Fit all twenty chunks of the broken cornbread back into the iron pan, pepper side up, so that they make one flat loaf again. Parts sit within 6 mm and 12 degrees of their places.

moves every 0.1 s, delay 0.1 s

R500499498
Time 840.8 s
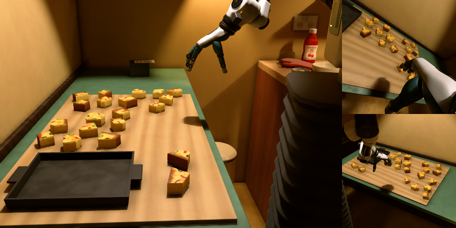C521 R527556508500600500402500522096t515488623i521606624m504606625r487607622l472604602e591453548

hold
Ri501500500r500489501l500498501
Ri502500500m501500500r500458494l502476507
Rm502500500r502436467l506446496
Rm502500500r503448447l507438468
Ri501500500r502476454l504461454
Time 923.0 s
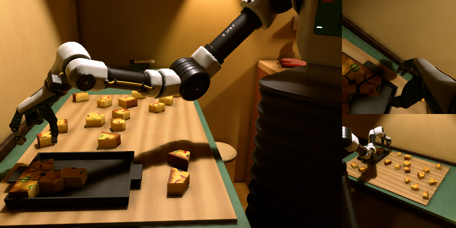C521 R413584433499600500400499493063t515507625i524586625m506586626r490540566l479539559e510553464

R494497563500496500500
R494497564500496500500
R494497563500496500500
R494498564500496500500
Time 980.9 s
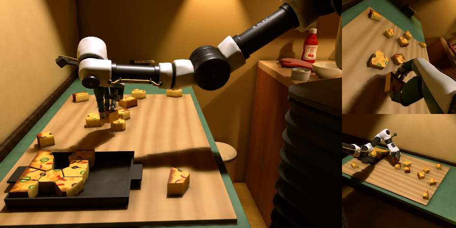C521 R447584482501600500518500598037t515519625i524572626m506571626r490543556l478542551e523544456

R502498500
B500500501
B501498508
B502495522
B503492539
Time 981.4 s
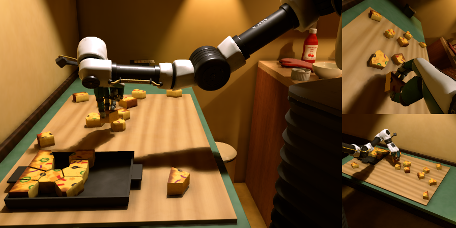C521 R446584481501600500517500599037t515519625i524572626m506571626r490543556l478542551e523544456

B505489553
B506487562
B506486565
B506486562
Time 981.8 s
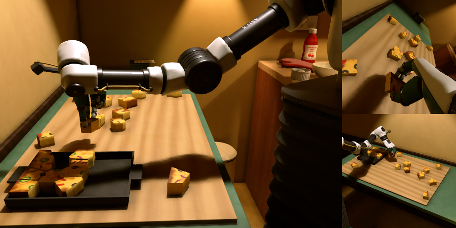C521 R435584460501600500503500600037t515519625i524572626m506571626r490543556l478542551e514543445

B505489553
B503492538
R504496499500500501500 B501496521
hold
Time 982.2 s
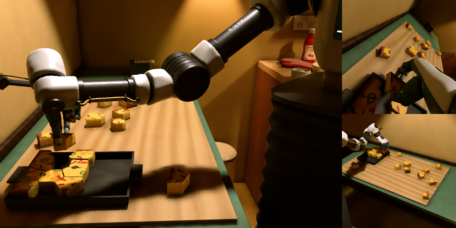C521 R425585433501600500486500599037t515519625i524572626m506571626r490543556l478542551e506544432

R503497501
hold
hold
hold
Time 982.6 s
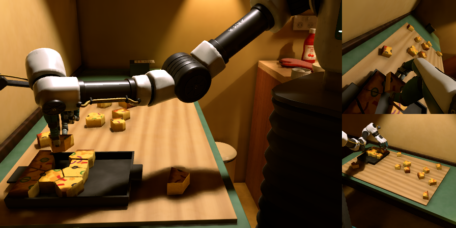C521 R426584433500600500486500599037t515519625i524572626m506571626r490543556l478542551e507544432

hold
hold
hold
R504499500501500500500
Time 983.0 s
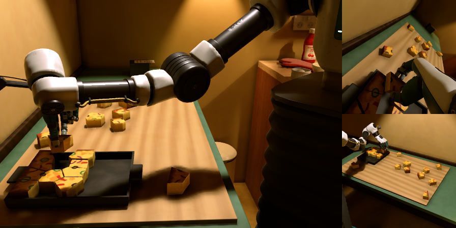C521 R426584433500600500486500599037t515519625i524572626m506571626r490543556l478542551e506544432

R506501501
R506503501501500500500
R504503501
R503503500
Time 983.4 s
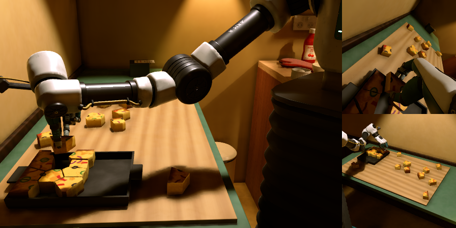C521 R427585433500600501486499599037t515519625i524572626m506571626r490543556l478542551e507545433

R502504499
R502506499
R502506498
R502506498
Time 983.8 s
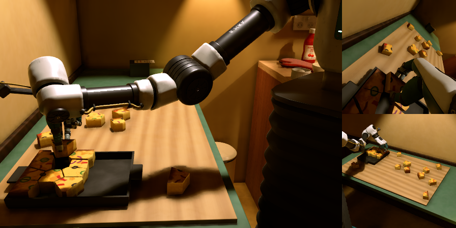C521 R427589433500600502486499599037t515519625i524572626m506571626r490543556l478542551e508546432

R501506499
R501506501
R501506501
R502505501
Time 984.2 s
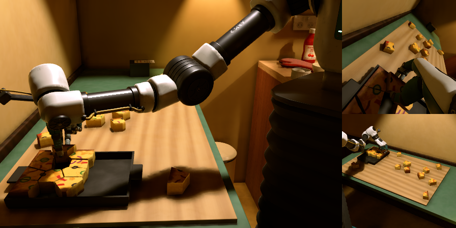C521 R427592433500600502486499599037t515519625i524572626m506571626r490543556l478542551e508546432

R502504500
R502503500
R502501500
hold
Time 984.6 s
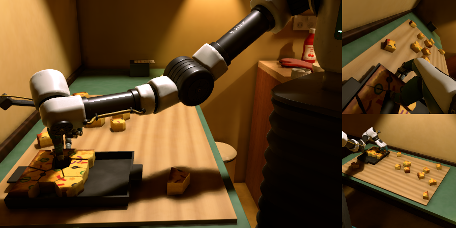C521 R427595433500600501486499599037t515519625i524572626m506571626r490543556l478542551e508546432

hold
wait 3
R501498502
hold
R502498501501500500500
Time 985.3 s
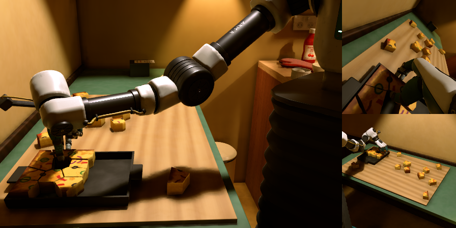C521 R427595433500600501486499599037t515518625i524571626m506570626r490543556l478542551e508546432

R502498501
hold
Rt500507499i499496499m500498499
Rt500502500i500499500m500499500
Rt500499500i500501500m500501500
Rt500497500i500504500m500504500
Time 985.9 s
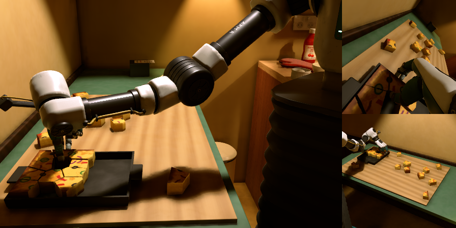C521 R427595433500600502486498599038t515518625i524571625m506570626r490543556l478542551e508546432

Rt500496500i500506500m500506500
Rt500490500i500511500m500512500r500498504l500499504
Rt500492500r500499503l500499503
Rt500497500r500498507l501498506
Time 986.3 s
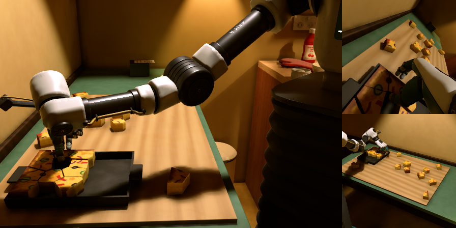C521 R427595434500600502486498599054t515510625i524580626m506579626r490542558l478541552e508546432

Rt500502500r500500504l501499502
Rr500500504l500500502
R502496500r500500502l500500502
R502487500499500501500r500500502
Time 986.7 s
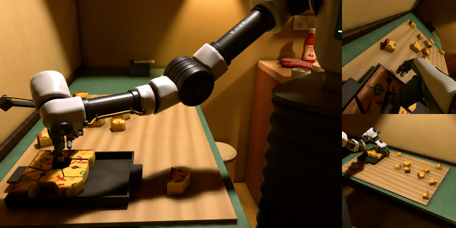C521 R427595433500600502486498599058t515510625i524583626m506583626r490541563l478540556e508546432

R502477501499499501500r500500502
R503473503499493500500r500500502l500500502
R504476506499487500500r500499501
R506485510499478500500r500499501l501500501
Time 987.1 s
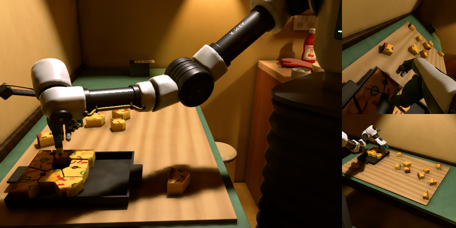C521 R428586434500600501479499598058t515511625i524583626m506583626r490541565l478540558e510549437

R508494512500472500500
R509498513500469500500
R508498513500469500500
R506498510500476500500
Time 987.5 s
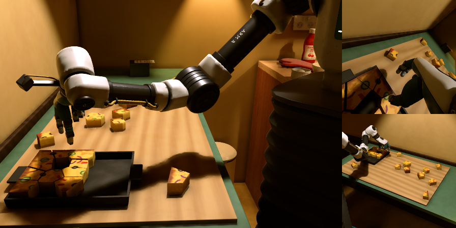C521 R430584439499600500442500581058t515511625i524583626m506583626r490540566l479540559e517558455

R504498505500484500500
R503498502500492500500
hold
hold
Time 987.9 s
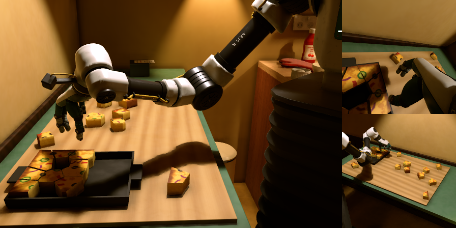C521 R432584442500600500426499568058t515511625i524583626m506583626r490540566l479540559e519559461

hold
hold
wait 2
R500499499
hold
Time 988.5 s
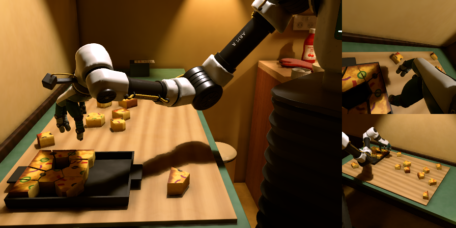C521 R432584442500600500427500568058t515511625i524583626m506583626r490540566l479540559e519559461

hold
hold
B499499499
B496495494
B491490488
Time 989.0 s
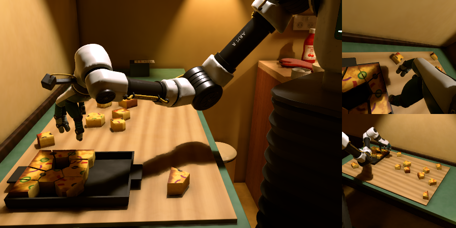C521 R431584442500600500427500568058t515511625i524583626m506583626r490540566l479540559e519559462

B486485482
B482480476
B478476470
B475473467
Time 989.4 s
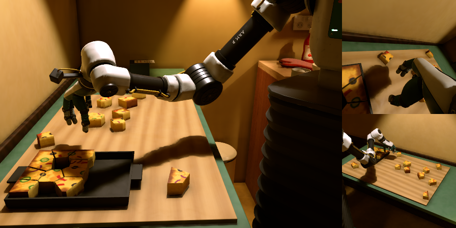C521 R433585463500600500431499572058t515511625i524583626m506583626r490540566l479540559e522559481

B473471464
B471470462
B470469461
B470469461
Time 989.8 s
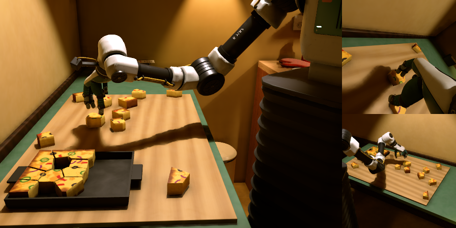C521 R438585494500600500438500579058t515511625i524583626m506583626r490540566l479540559e527559499

B472471463
B474473466
B478476470
B481479474
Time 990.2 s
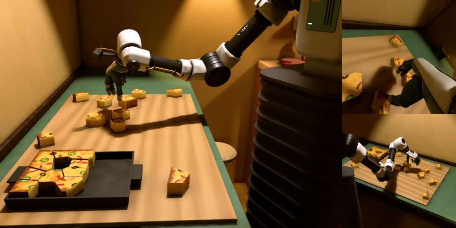C521 R447585529500600500447500585058t515511625i524583626m506583626r490540566l479540559e537559525

B485484480
B490489486
R500498498 B495494493
hold
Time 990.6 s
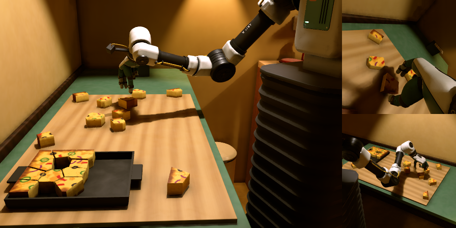C521 R455584550500600500453500588058t515511625i524583626m506583626r490540566l479540559e544559539

hold
hold
hold
hold
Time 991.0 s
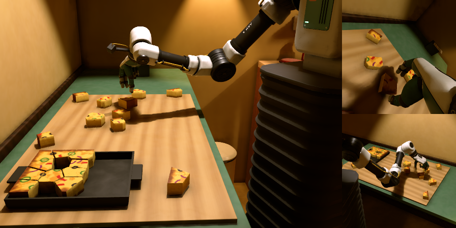C521 R455584549500600501453499588058t515511625i524583626m506583626r490540566l479540559e544559539

hold
hold
hold
hold
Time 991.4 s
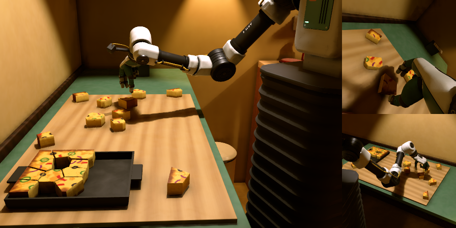C521 R455584550500600500453500588058t515511625i524583626m506583626r490540566l479540559e543559539

hold
R500503502t500496500i500503500m500503500
R499509505500501500500
R500518504
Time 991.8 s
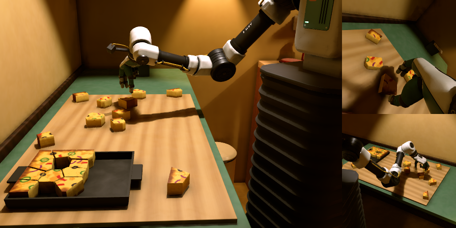C521 R454585550500600500453500588059t515510625i524584626m506584626r490540566l479540559e544559540

R501524501
R502522499
R501514499
R501507499
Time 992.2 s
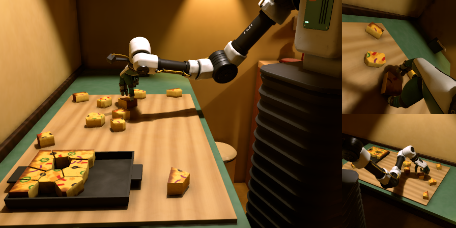C521 R454594551500600500454500589064t515507625i524586626m506586626r490540566l479540559e545561538

hold
hold
hold
Rt500503500i500496500m500495500
hold
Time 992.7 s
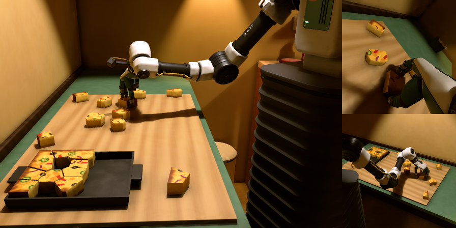C521 R454597551500600500454500589064t515507625i524586626m506585626r490540566l479540559e546561538

Ri500496500m500495500
Rt500503500i500495500m500494500
Ri500495500m500494500
Rt500503500i500495500m500494500
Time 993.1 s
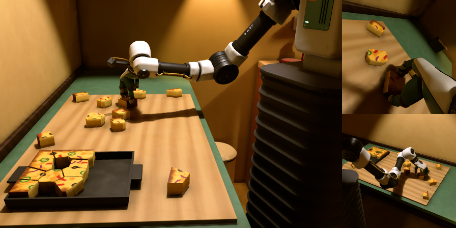C521 R454597551500600500454500589053t515511625i524579626m506578626r490540566l479540559e546561538

Rt500503500i500495500m500494500
Rt500504500i500494500m500494500
Ri500494500m500494500
Rt500501499i500499499m500498499
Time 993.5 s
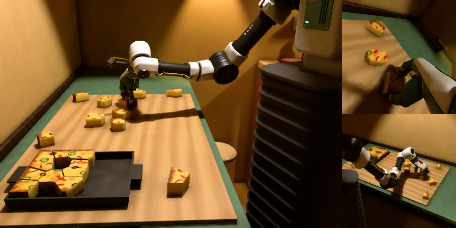C521 R454597551500600500454500589046t515512625i524574626m506572626r490540566l479540559e546561538

Rt500506499i499498499m500497498r500500499
Rt500511499i499497499m500497498r500500497l500500497
hold
Ri500495500m500495499r500500497
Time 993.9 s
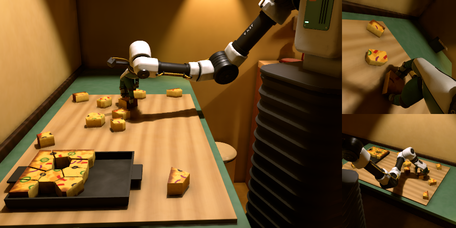C521 R454597551500600500454500589045t515513624i524574625m506572625r490540564l479540558e546561538

Rr500500497l501501498
Rl501501498
R501493499r500500497l501501498
R501485499r500500497l500500498
R501475497499498500500
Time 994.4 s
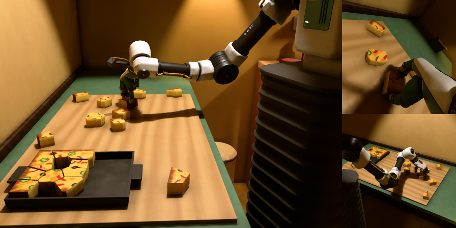C521 R454596551500600500454500589045t515513625i524574626m506572625r490540561l479541555e546561538

R501468493499496500500r500501497l500500498
R501472482500490500500
R501484467500481500500
R501494455500474500500r499501499l500501499
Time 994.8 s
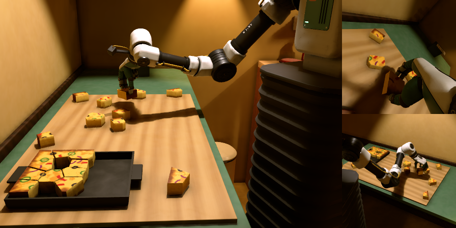C521 R454585548500600500447500585045t515513625i524574626m506572625r490541557l479541552e544560539

R501497449500470500500
R501498447500468500500
R501499447500468500500r500502499
R501499447499469500500
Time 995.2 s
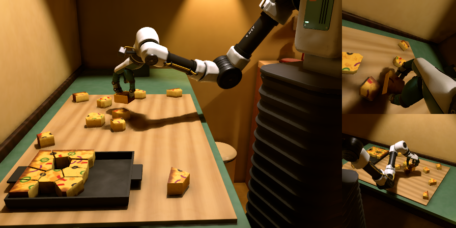C521 R454584524500600500414500551045t515513625i524574626m506572625r490542557l478542551e549566528

R501498447499469500500
R501498446499468501500
R501497446500468501500
R501498447500468500500
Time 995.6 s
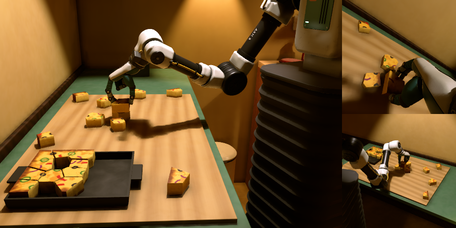C521 R454584504500600500401500513045t515513625i524574626m506572625r490543556l478542551e550567520

R501498447500469500500
R501498447499469500500
R501498447499469500500
R501498448499468501500
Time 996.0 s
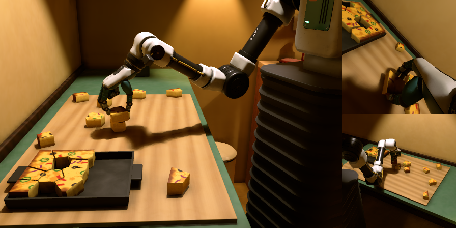C521 R455584479501600500408501461045t515513625i524574626m506572625r490543556l478542551e547565505

R501498447500468501500
R501498447500468500500
R501497447500469500500
R501497448499469500500
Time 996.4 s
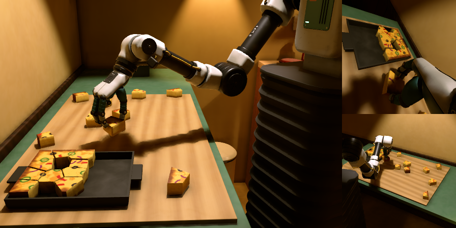C521 R455584459500600500432500427045t515513625i524574626m506572625r490543556l478542551e542560495

R502498449499469500500
R502498456499473500500
R502497468500481501500
R501497482500489501500
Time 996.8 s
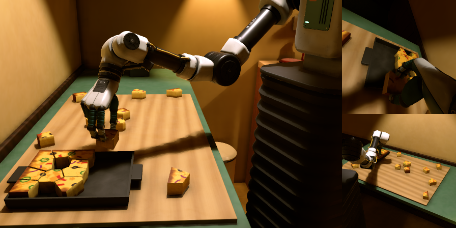C521 R455584438501600500469500405045t515513625i524574626m506572625r490543556l478542551e534549484

R502498492
hold
hold
hold
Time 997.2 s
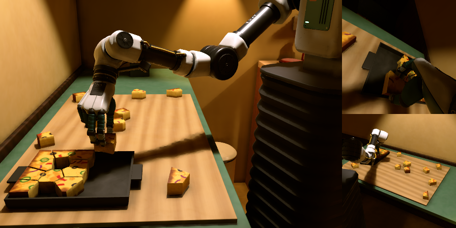C521 R455584433500600500479500402045t515513625i524574626m506572625r490543556l478542551e532545482

R500501499499500499500t501510499
R500503498499499498500
R500504497499499499500
R500503498499499499500
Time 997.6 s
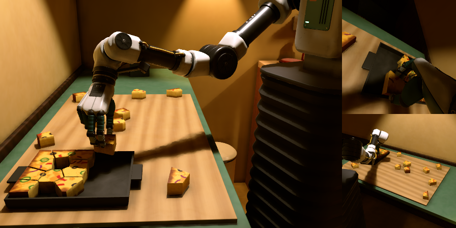C521 R455585433502600499479499402045t515513625i524574626m506572625r490543556l478542551e531544482

R501504499
R501505499
R502506499
R502506499
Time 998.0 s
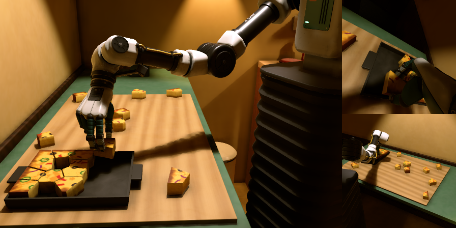C521 R454588432503600498480499402045t516513625i524574626m506572625r490543556l478542551e530543482

R502507500
R501507500
R501506501
R501506501
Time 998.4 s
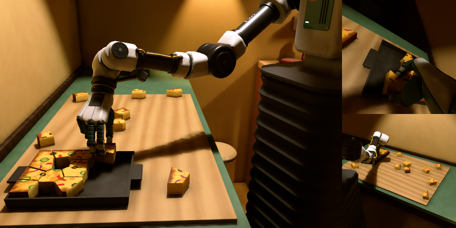C521 R454591432503600498480499402045t516513625i524574626m506572625r490543556l478542551e530543482

R501506501
R501504500
R501502500
R502501500
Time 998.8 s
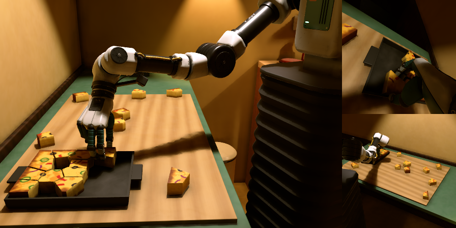C521 R454594432503600498480498402045t516513625i524574626m506572625r490543556l478542551e530543482

R502500500
hold
hold
hold
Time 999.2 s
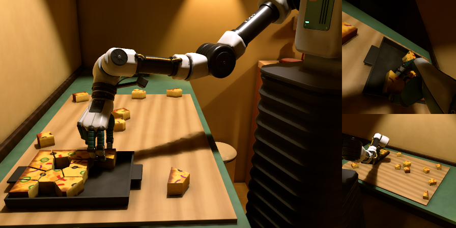C521 R454595432503600498480498402044t516514625i524574626m506572625r490543556l478542551e530543482

Rt500505500i500497500m500498500
Rt500499500i500499500m500499500
Rt500498500i500502500m500502500
Rt500496500i500504500m500504500
Rt500495500i500508500m500510500r500499502l500499501
